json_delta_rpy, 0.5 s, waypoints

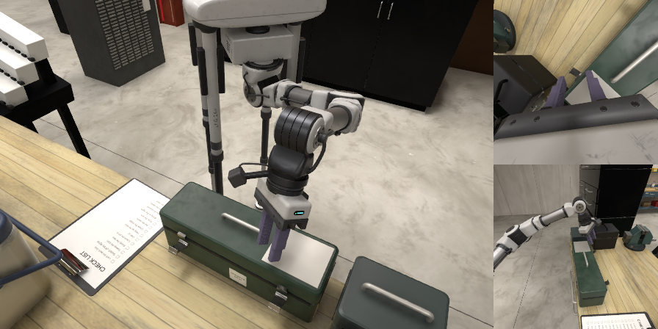R 868 -177 209, 28 -26 -92, -96 -14 -25, 38. Camera 1175 -299 703, -72 19 -67, 25 97 0

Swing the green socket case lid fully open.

{"arm": {"position": {"x": -81.6, "y": 3.1, "z": -4.1}, "rotation": {"roll": 7.8, "pitch": -17.8, "yaw": -31.5}}}
